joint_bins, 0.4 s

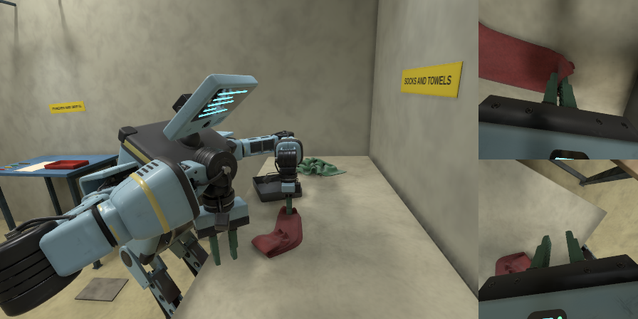R joints 134 56 -81 122 106 -103 106, 418 -246 981, 0 0 -100, -61 -79 0, 28. L joints 120 57 -89 131 -91 84 -88, 405 209 855, 4 -10 -99, -31 95 -10, 6. Torso joints 333. Base. Camera 697 -600 1326, -51 82 -28, 86 50 -9

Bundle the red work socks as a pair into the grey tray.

128 128 128 128 128 128 128 65 128 124 128 126 129 129 130 13 128 128 128 128
